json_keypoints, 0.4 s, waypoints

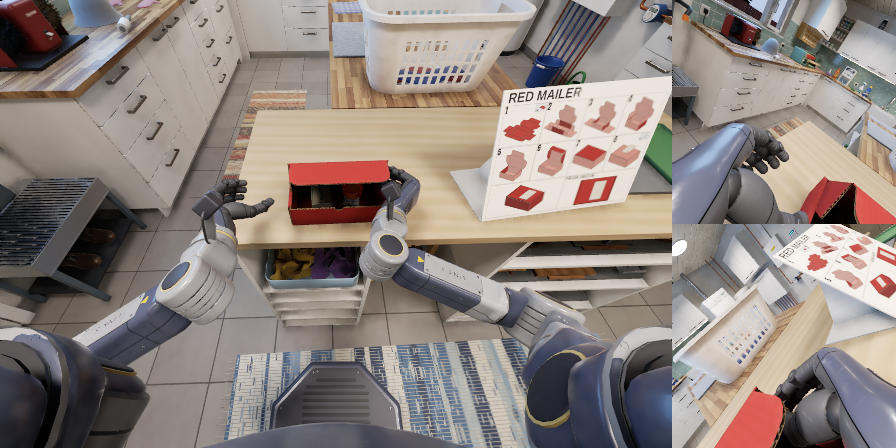R 539 -115 1024, 92 34 -20, 34 -94 0, 0, tips 16 39 124, 21 53 126, 4 53 125, -12 51 120, -28 49 109. L 449 165 1050, 77 -49 -41, -56 -83 -5, 58, tips 15 -10 125, 21 -83 125, 4 -83 125, -13 -84 121, -27 -85 109. Base. Head 0 54. Camera 105 0 1427, 58 0 -81, 0 -100 0
{"right": {"points": [428.5, -155.6, 1048.7, 535.4, -105.7, 1024.1, 542.2, -124.5, 1024.1], "thumb": [15.5, 38.8, 123.9], "index": [21.2, 53.1, 125.8], "middle": [4.2, 53.0, 125.3], "ring": [-12.2, 51.4, 120.5], "little": [-27.6, 49.3, 109.3]}, "left": {"points": [357.4, 224.4, 1099.8, 427.9, 133.3, 1048.5, 471.0, 197.6, 1052.1], "thumb": [15.0, -10.4, 124.6], "index": [21.0, -83.1, 125.3], "middle": [4.2, -82.8, 125.5], "ring": [-12.8, -83.7, 121.4], "little": [-27.4, -85.4, 109.0]}, "base": [0.0, 0.0, 0.000], "head": [-0.001, 0.947]}

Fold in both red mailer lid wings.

{"right": {"points": [429.2, -154.9, 1047.7, 535.8, -104.6, 1022.5, 542.7, -123.4, 1022.5], "thumb": [15.1, 51.2, 119.5], "index": [20.2, 43.1, 121.8], "middle": [4.3, 49.0, 124.0], "ring": [-12.4, 50.3, 120.1], "little": [-27.5, 50.1, 109.4]}, "left": {"points": [388.9, 243.2, 1134.4, 427.5, 144.6, 1066.0, 485.4, 196.2, 1068.1], "thumb": [14.8, -11.2, 125.0], "little": [-27.1, -85.1, 108.9]}, "base": [-0.1, 0.0, 0.000]}
